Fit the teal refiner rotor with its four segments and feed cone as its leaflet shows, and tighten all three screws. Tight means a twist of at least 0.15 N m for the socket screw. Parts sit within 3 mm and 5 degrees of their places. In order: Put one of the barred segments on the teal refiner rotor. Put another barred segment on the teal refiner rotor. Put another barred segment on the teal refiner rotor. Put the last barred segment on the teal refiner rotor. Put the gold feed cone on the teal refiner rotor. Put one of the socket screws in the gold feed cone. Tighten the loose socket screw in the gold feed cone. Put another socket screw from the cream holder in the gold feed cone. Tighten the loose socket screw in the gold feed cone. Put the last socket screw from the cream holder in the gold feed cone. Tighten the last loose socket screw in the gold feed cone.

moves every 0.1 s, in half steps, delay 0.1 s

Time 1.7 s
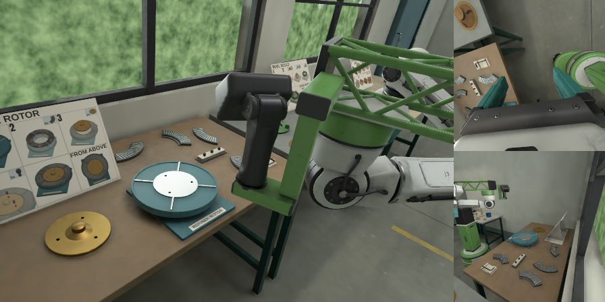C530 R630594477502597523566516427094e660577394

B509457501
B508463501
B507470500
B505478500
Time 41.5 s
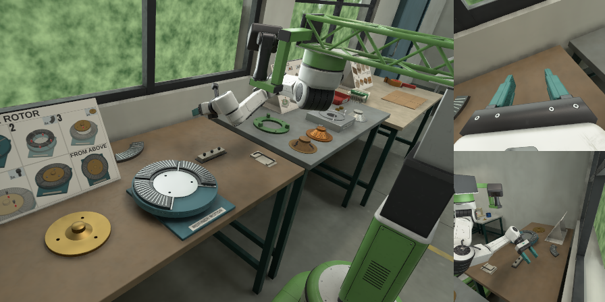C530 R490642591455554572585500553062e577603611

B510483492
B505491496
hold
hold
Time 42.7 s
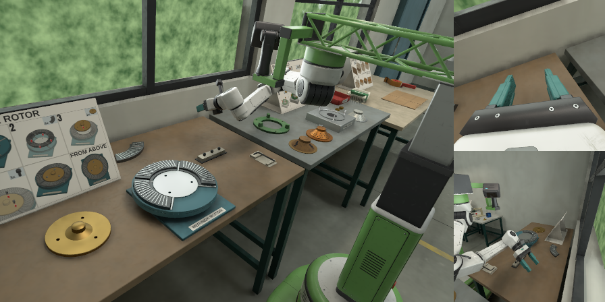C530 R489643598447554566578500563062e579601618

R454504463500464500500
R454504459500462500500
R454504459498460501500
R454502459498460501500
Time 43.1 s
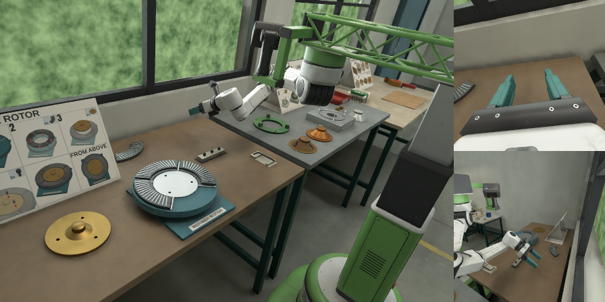C530 R478644589431554549558500582062e579597618

R455504460500462500500
R455504458500462500500
R455504458498460501500
R457502457498460501500
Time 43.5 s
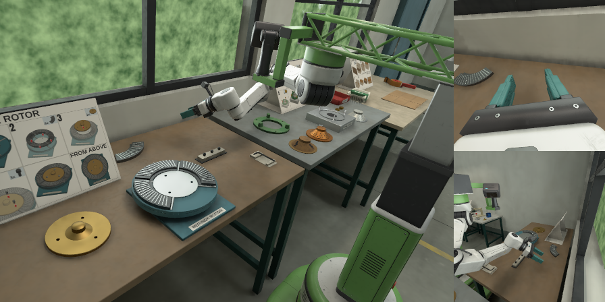C530 R469645580420554527532500595062e577594619

R458502458500462500500
R458504458500462500500
R458504458498460501500
R457502457498460501500
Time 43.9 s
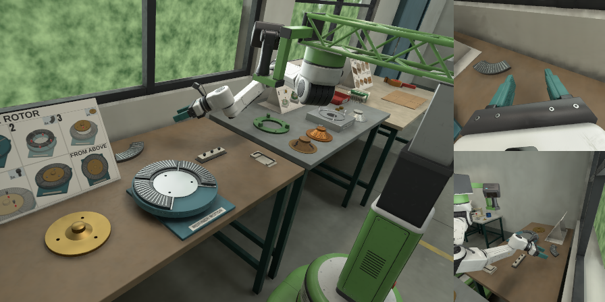C530 R459646571416554503504500600062e573591618

R458502458501462502500
R460502457500462500500
R461502459498462501500
R461502459498462501500
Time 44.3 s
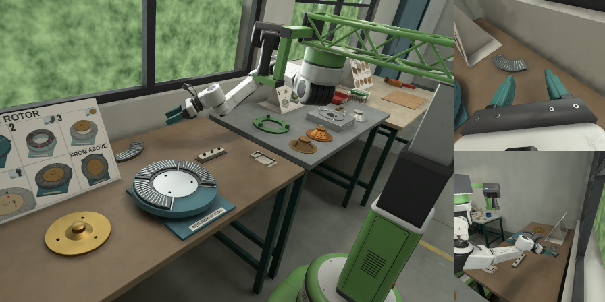C530 R450647562418553479475500597062e566588617

R462504458500462500500
R464504459500462500500
R464504459500462500500
R464504459500462500500
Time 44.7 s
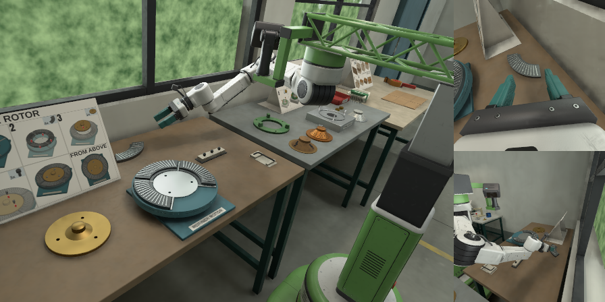C530 R442648553427553457449500586062e555586613

R464504459500462500500
R465504461500462500500
R465502461500462500500
R465502461500462500500
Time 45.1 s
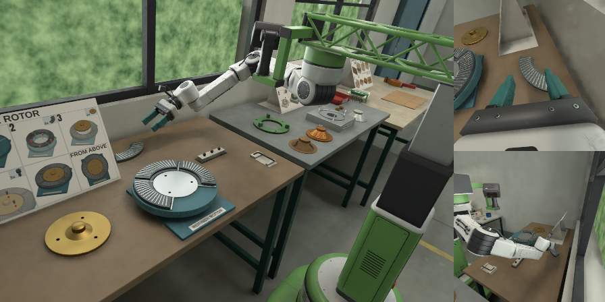C530 R434649544443553438426500568062e542585605

R465504461500462500500
R467506462500462500500
R468508463500464500500
R473518470500470500500
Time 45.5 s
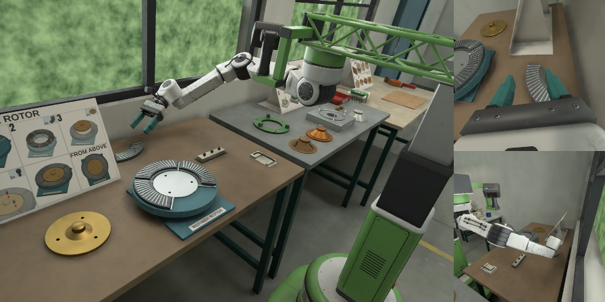C530 R426650536462553424410500544062e526588593

R479530476500478500500
R488538486500486500500
R496540493e488550474
R499530498e498542489
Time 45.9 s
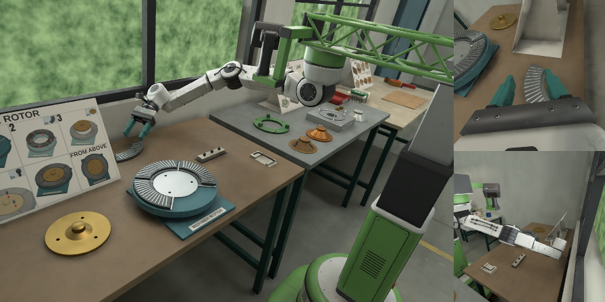C530 R423658533472553420406500533062e519597583

R500518500e499526496
R500506500500500500500
hold
hold
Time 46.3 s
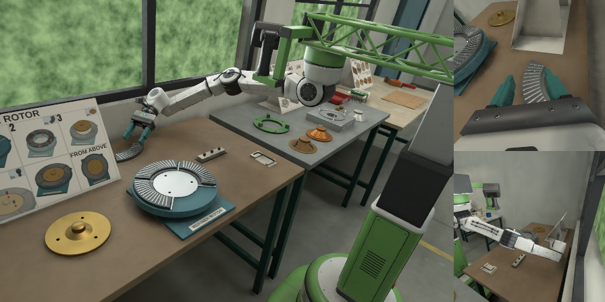C530 R423660532472553420406500533062e519601582

hold
hold
R501498502
R502498503
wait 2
R500498500
hold
R499504498
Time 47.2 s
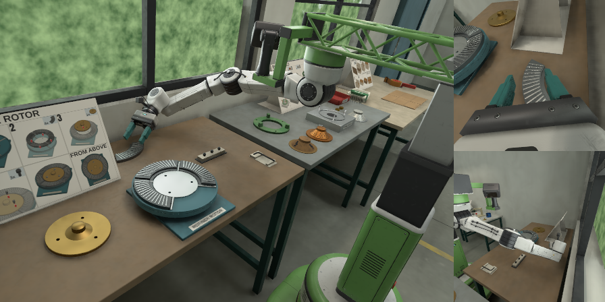C530 R424660533472553420406500533062e520600582

R499512496
R501524490
R501536490
R501540490
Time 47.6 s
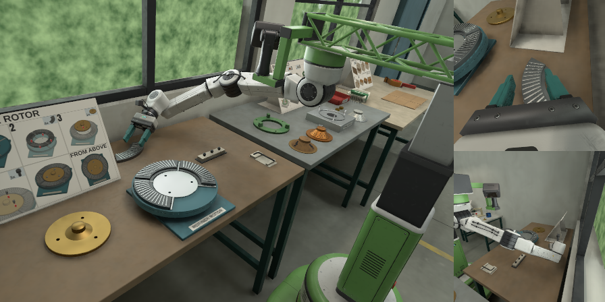C530 R423665531472553420406500533062e519604580

R500534493
R499526498
R500516500
R502508499
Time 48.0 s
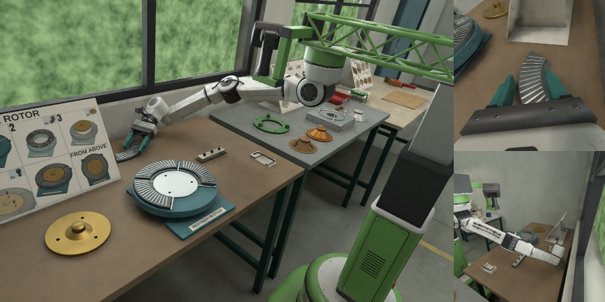C530 R423671531472553420406500533062e519609577

R500500500500500500500
hold
hold
R500500500
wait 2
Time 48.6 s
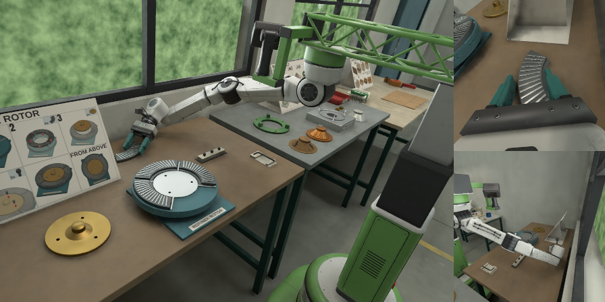C530 R423671531472553420406500533062e518609577

R500500500500500500476
hold
hold
hold
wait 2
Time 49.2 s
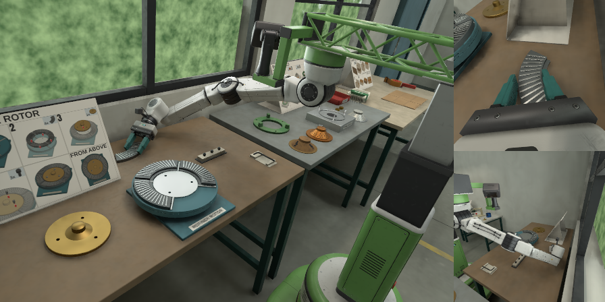C530 R423671531472553420406500533051e518609577

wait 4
R500492500
R500482500
R500458500
R500432500
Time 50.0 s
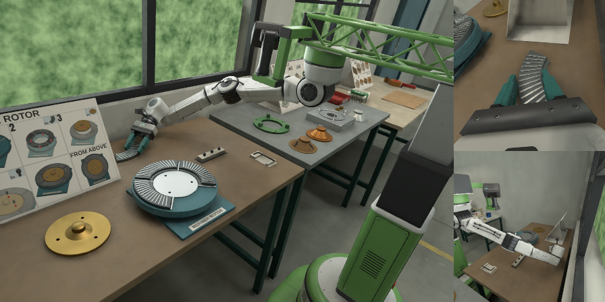C530 R424670531472553420406501533051e519607579

R507414496e509438539
R513414487498502501500e517434544
R528432470498504501500e525442546
R545456451498506501500e534454547
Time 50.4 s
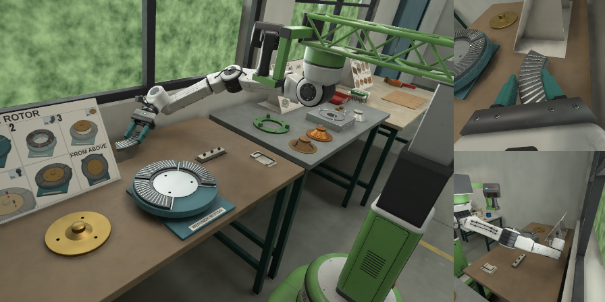C530 R425654528471553421406500535051e522594587

R558474435498508501500e536466543
R567488427498510501500e534484537
R572492424498510501500e530488531
R572496424498508501500
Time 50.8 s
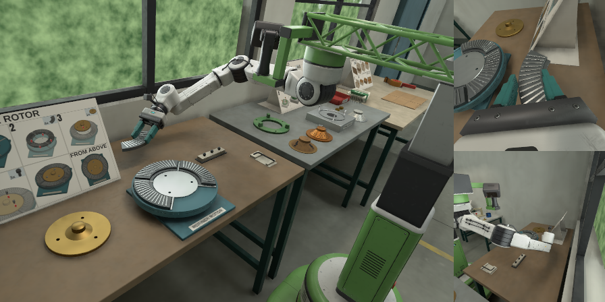C530 R438650514465553423409500542051e529588595

R571494422498508501500
R569494423498510501500
R571496422497510499500
R571496422497508499500
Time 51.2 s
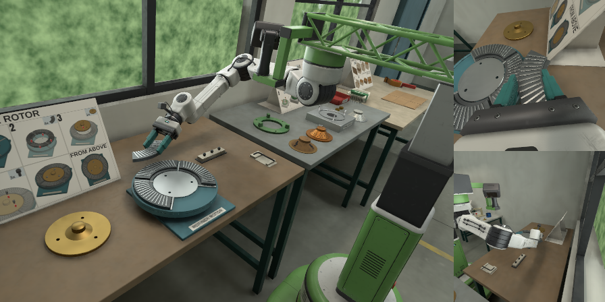C530 R453650497458553426413500549051e531588597

R571494422500508500500
R571494422500510500500
R571496422498510501500e470508469
R570496425498510501500e468522463
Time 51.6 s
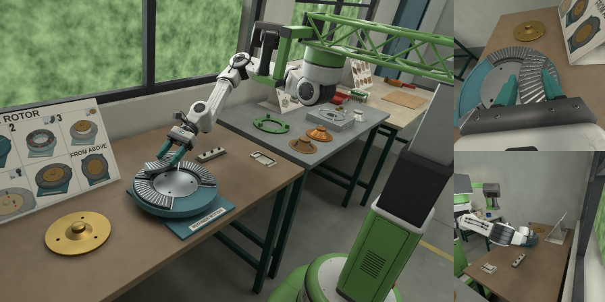C530 R468650480453553429417501556051e525587592

R570496425498510501500
R569494423499508503500
R569496423500510500500
R568496426500510500500
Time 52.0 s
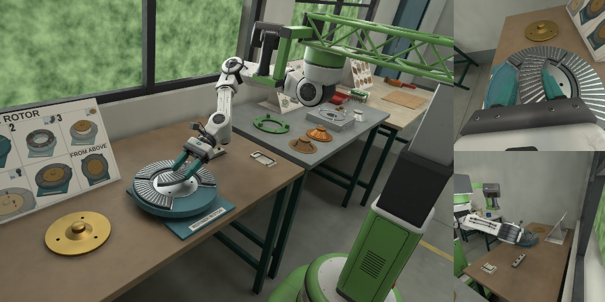C530 R483650463447553433422500562051e516592580

R560500434498508501500
R545506449498506501500
R529512468
R516516485501502502500
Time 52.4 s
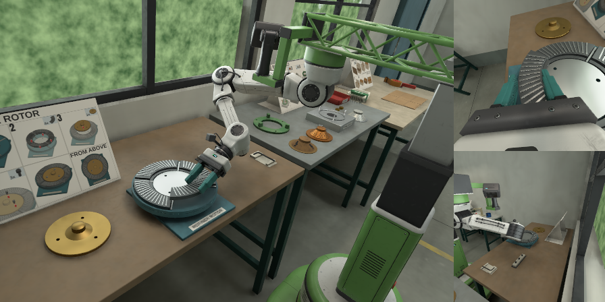C530 R494652450444553436426501567051e510599566

R507514496
R503506498
R500500500
hold
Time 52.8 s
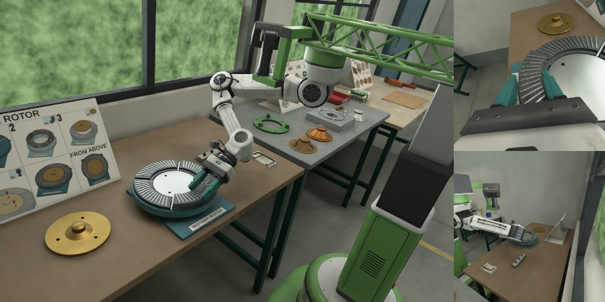C530 R495655449443553437426500568051e510602565

R501496502
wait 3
R501496502
R502500503499500503500
R502504503
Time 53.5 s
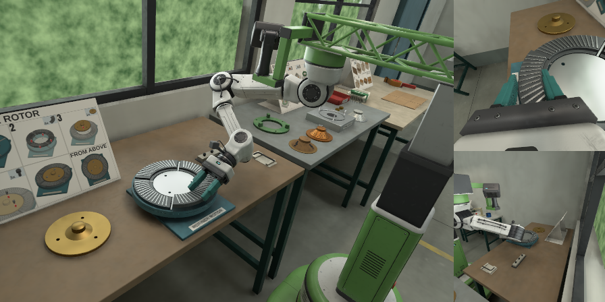C530 R495655449443553437426500567051e510603565

R504506502501500502500
R504506502
R503506501
R501504502
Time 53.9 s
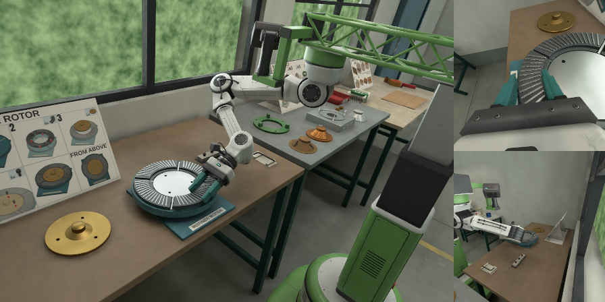C530 R496658450443553438426499567051e510604565

R501502502
hold
hold
R501498502
R501496502
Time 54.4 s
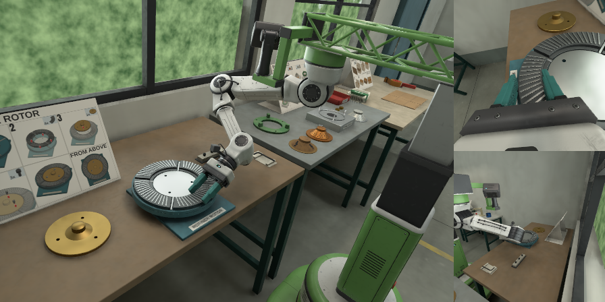C530 R496658450442553438426499567051e510604565

R499492503
R499488503
R501486502
R500486500499500503500
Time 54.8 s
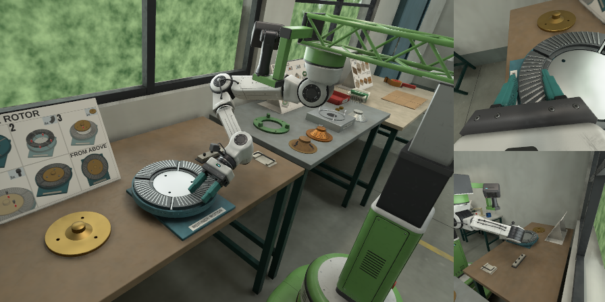C530 R496657450443553438426499567051e510603565

R500490500
hold
hold
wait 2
R503496501498500504500
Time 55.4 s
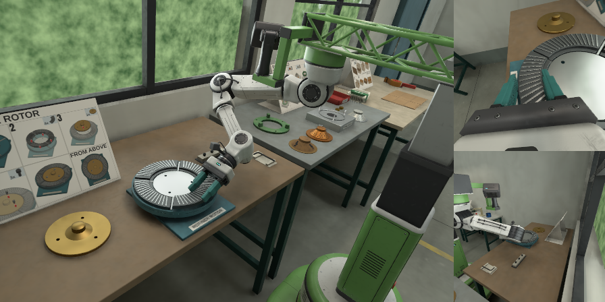C530 R496656450443553438426499567051e510603565

R503498498496498505500
R502502499
R501504502498500501500
R501504502
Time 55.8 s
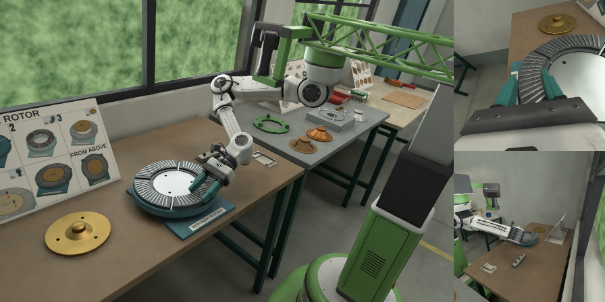C530 R496657449442551436425499567051e511606566

R503502501
hold
hold
R500500500500500500514
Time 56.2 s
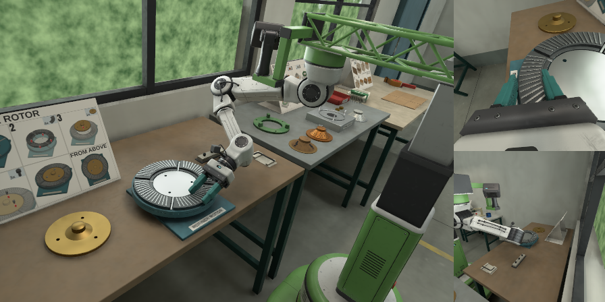C530 R496659449442551436426499567051e511606566

R500500500500500500511
hold
hold
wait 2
R500500500
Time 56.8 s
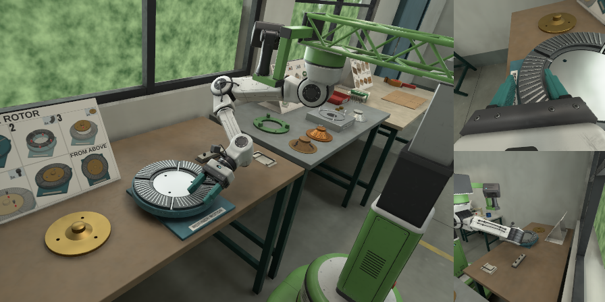C530 R496658449442551436426499567062e511606566

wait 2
R500494500
R500488500
R500472500
R503456501
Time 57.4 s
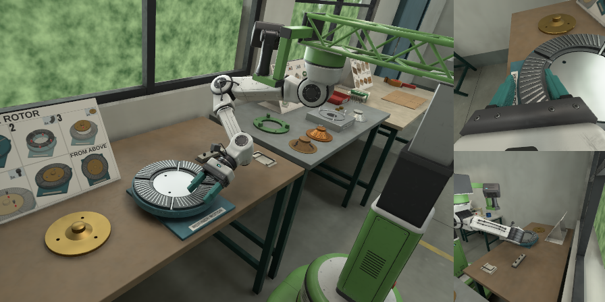C530 R496655449442551436426499567062e510604566

R502442499
R500440500
R500450500
R500466500
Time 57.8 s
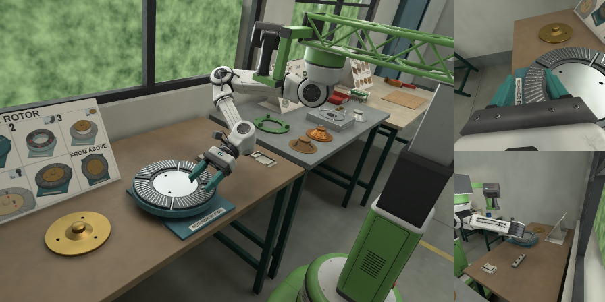C530 R496644449442551436426499567062e509595566

R500484500
hold
R500498500
hold
hold
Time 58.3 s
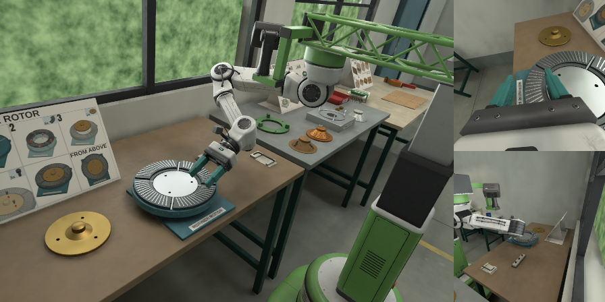C530 R496642449442551436426499567062e508593566

B499501500
B497504500
R502500499 B494508500
B491512500
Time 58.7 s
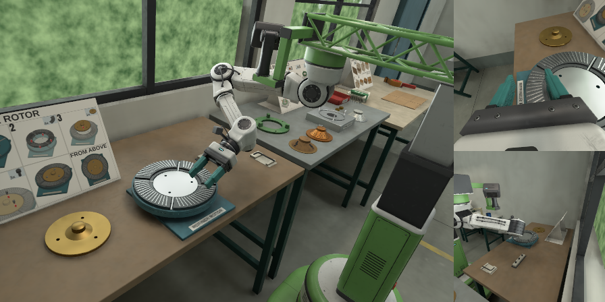C530 R496642447442551436426499567062e508593564

B488515499
B485518499
B483521500
B481525500
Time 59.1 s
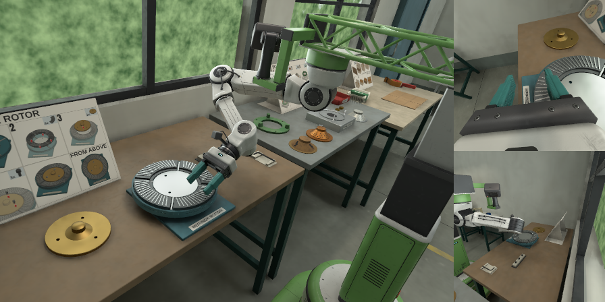C530 R495642437442551436426499567062e508593553

B479527500
B477529500
B475532500
B474534500
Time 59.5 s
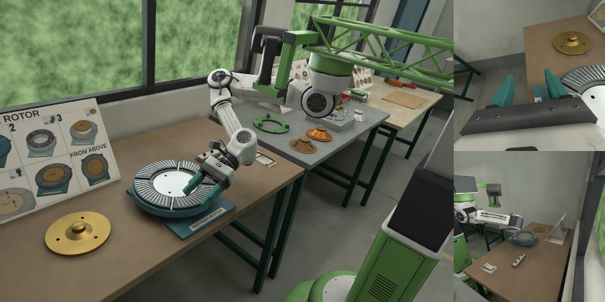C530 R494642420442551436426499567062e506593537

B473536500
B471537500
B470538500
B469539500
